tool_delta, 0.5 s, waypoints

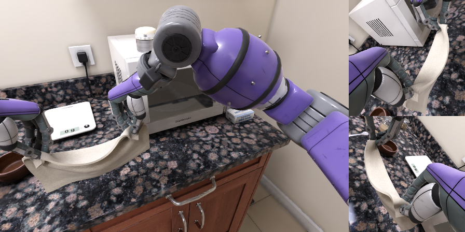R -95 248 317, 0 100 0, -90 0 43, 0, tips 16 42 122, 21 58 125, 4 56 124, -13 52 121. L -258 246 242, 0 100 0, -26 0 -97, 0, tips 17 -44 121, 21 -59 125, 4 -55 124, -12 -52 122. Camera 412, 0 56 83, 100 0 0

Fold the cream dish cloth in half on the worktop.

R512494513500500500499t502521490i499485494m501493497r500500500 L503514513t501481491i499516494m500507497r500500500
